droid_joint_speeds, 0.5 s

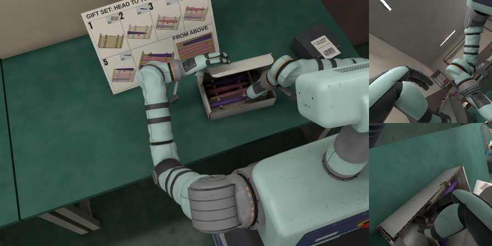R joints 51 38 -58 114 70 -86 7, 427 -58 34, 32 -29 -90, 7 96 -28, 14, tips 13 26 104, 17 53 106, 4 52 105. L joints 35 17 0 91 140 -100 -32, 461 69 210, -7 -82 -57, 5 57 -82, 60, tips 13 -3 105, 18 -76 105, 4 -76 105. Torso joints 250. Base. Camera -75 312 1065, 42 -9 -90, -32 -95 -5

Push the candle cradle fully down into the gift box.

[0.00, 0.00, 0.00, 0.00, 0.00, 0.00, 0.00, 0.97, 0.000, 0.010, 0.001, 0.000, -0.011, 0.001, 0.000, -0.013, 0.000, 0.00, 0.00, 0.00, 0.00, 0.00, 0.00, 0.00, 0.27, 0.000, 0.000, 0.000, 0.000, 0.000, 0.000, 0.000, 0.000, 0.000, 0.000, 0.000, 0.000, 0.000]
